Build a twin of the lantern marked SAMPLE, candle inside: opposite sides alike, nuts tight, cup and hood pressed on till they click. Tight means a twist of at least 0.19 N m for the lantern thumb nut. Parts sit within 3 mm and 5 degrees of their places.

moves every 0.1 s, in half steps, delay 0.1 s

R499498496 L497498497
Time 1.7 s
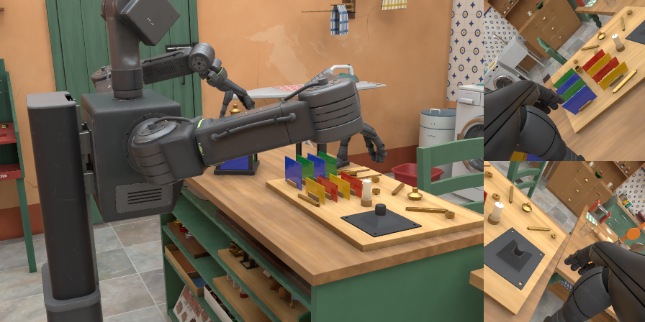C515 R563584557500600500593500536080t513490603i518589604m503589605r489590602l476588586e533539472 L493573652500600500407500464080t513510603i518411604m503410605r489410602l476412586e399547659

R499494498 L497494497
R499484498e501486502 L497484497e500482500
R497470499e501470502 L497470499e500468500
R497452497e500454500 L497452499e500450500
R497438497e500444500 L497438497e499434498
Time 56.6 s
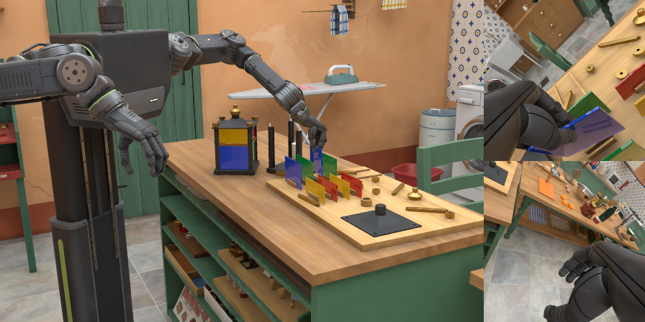C515 R451566489500600500598500482040t513513604i518566605m503566606r490566602l477568592e353529495 L556607679500600500407500464000t511468605i520458606m505455605r492465547l482465542e487526717

L497444503
L494408508t504485494i499503498r499499499
L490384516
L484368528500494500500
L478364543500486500500e440454523
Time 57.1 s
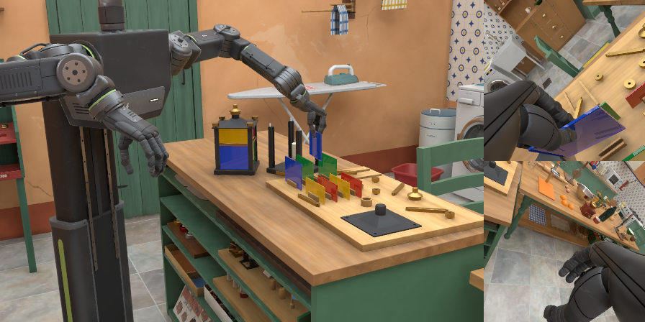C515 R451566489500600500598500482040t513513604i518566605m503566606r490566602l477568592e353529495 L556593680500600500407500464000t512468605i520458606m505455605r491464547l482465542e483522719

L468372563501472502500e434458523
L461384580501462502500e433458519
L449406596501450502500e429444514
L440428607503442501500e430422504
L430456617503434501500e436402489
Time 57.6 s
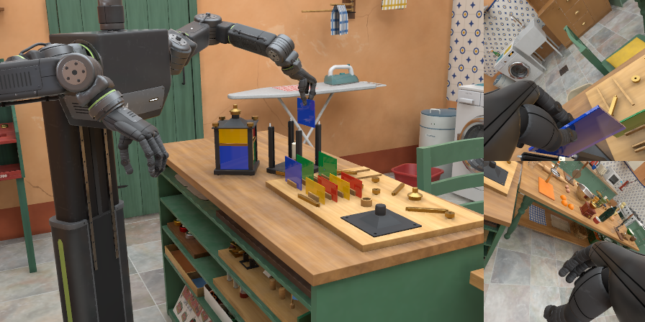C515 R451566489500600500598500482040t513513604i518566605m503566606r490566602l477568592e353529495 L549570694500600500417500444000t512468605i520458606m505455605r491464547l482465542e469512724

L423478615503434503500e445396478
L429502599503444501500e457418478
L440520576503458501500
L461536548503474501500
L479542526
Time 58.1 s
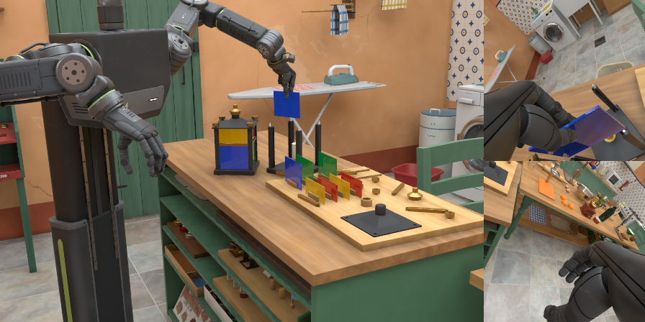C515 R450566489500600500598500482040t513513604i518566605m503566606r490566602l477568592e353529495 L535568714499600501445500417000t512468605i520458606m505455605r491464547l482465542e458495721

L491534511t504485495i499503498m500506497
hold
L498506501
hold
hold
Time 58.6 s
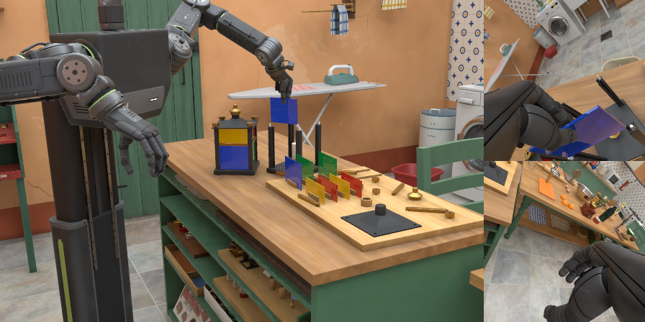C515 R451566489500600500598500482040t513513604i518566605m503566606r490566602l477568592e353529495 L534573716498600501448500415000t512468605i520458606m505455605r491464547l482465542e459495721

hold
L503506501
L504514501501500502500
L504520501
L502522499
L500516500
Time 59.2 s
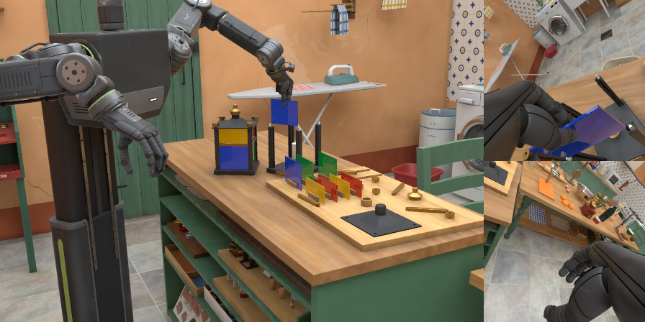C515 R451566489500600500598500482040t513513604i518566605m503566606r490566602l477568592e353529495 L535575716497600502448500415000t512468605i520458606m505455605r491464547l482465542e461496721

hold
hold
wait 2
L497498503
L497500503503500501500
L499504503
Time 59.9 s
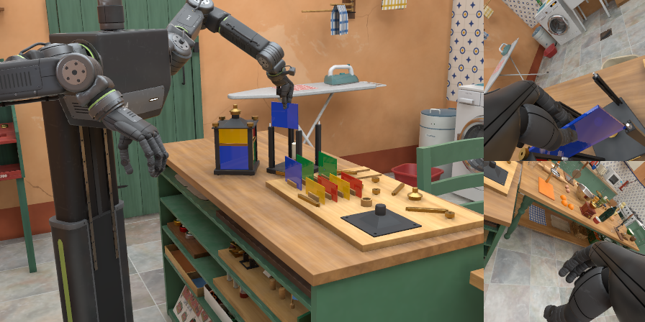C515 R451566489500600500598500482040t513513604i518566605m503566606r490566602l477568592e353529495 L535577716497600502448500415000t512468605i520458606m505455605r491464547l482465542e462497721

L498508501
L500512500
L498512501
L498510501
hold
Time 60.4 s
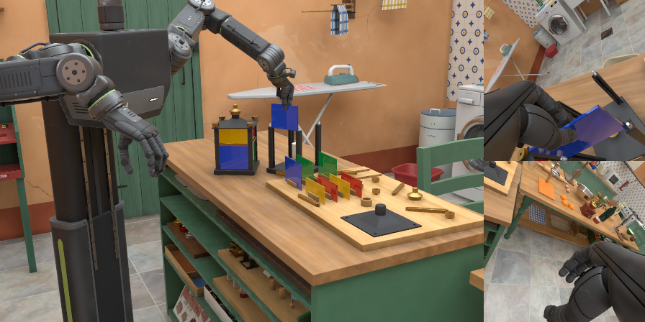C515 R451566489500600500598500482040t513513604i518566605m503566606r490566602l477568592e353529495 L535579716496600503448501415000t512468605i520457606m505455605r491464547l482465542e463498721

hold
hold
hold
L497518499
L495540497
L495568497
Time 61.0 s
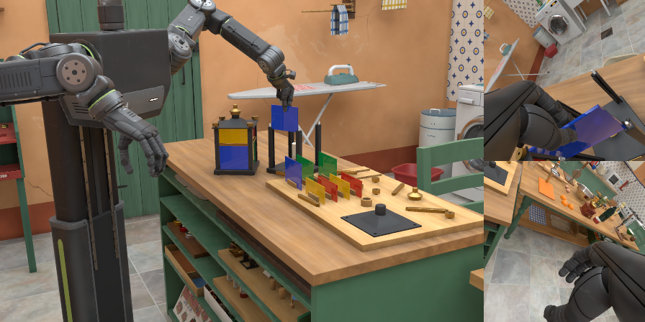C515 R451566489500600500598500482040t513513604i518566605m503566606r490566602l477568592e353529495 L535581716496600503448501415000t512468605i520457606m505455605r491464547l482465542e465499722

L495586497
L497598499
L497602499
L497604499
L497598499
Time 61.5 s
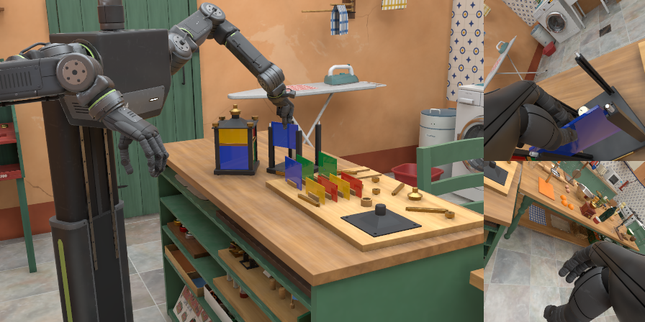C515 R451566489500600500598500482040t513513604i518566605m503566606r490566602l477568592e353529495 L535598716496600503448500415000t512468605i520457606m505454605r491464547l482465542e471506722

L497584497t505485494i499504498m499507496
L497566497
L496548499
L496534499
L496520499
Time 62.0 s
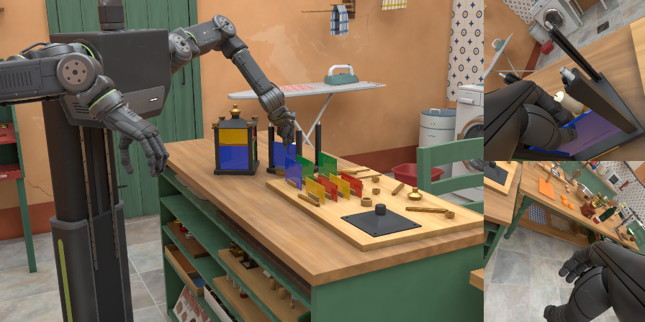C515 R451566489500600500598500482040t513513604i518566605m503566606r490566602l477568592e353529495 L535615716496600503448500415000t513468605i520457606m504454605r491464547l482465542e479516721

L496510499
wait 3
L496500501t503489497i499503499m500506498
L496498501t501496499i500501500m500502499
Lt500501500i500499500m500499500
L498492501i500499501m500499500
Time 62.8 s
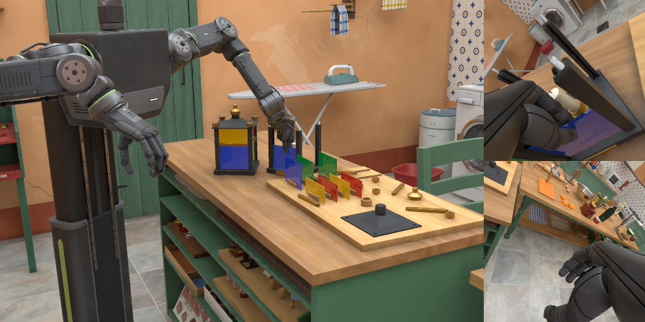C515 R451566489500600500598500482040t513513604i518566605m503566606r490566602l477568592e353529495 L535616716496600503447501415001t513468605i521456606m504453605r491464547l482465542e480517720

L498470501t500502500i500498501m500498500
L499442498t500502500i500497501m500498500
L500408494t500505500i499494500m500494500r500501501l500500501
L500386485500502500500t500510500i500487500m500489500l501502502
L505378463500510500500t500508500i500488499m501491500r500502505l500501503
